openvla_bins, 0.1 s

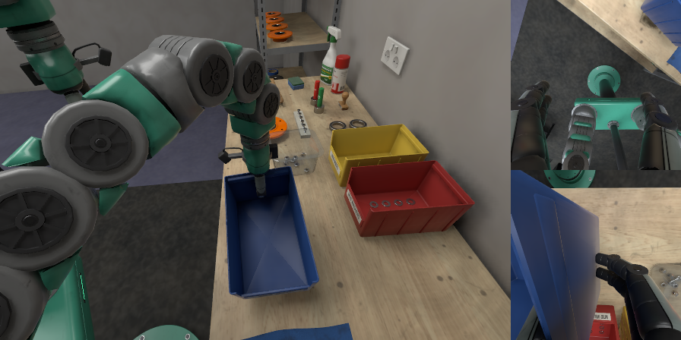R 13 51 576, 8 74 66, -10 -66 75, 0, tips 0 -8 145, 12 6 146, -12 5 145. L -308 -82 451, 8 71 70, 54 56 -63, 126, tips 0 75 145, 12 -74 147, -12 -74 147. Camera 1484, -8 -71 -70

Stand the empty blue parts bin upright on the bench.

127 135 132 122 128 127 1 128 128 128 128 128 128 128 128 128 128 128 128 128 128 128 255 128 128 128 128 128 128 128 128 128
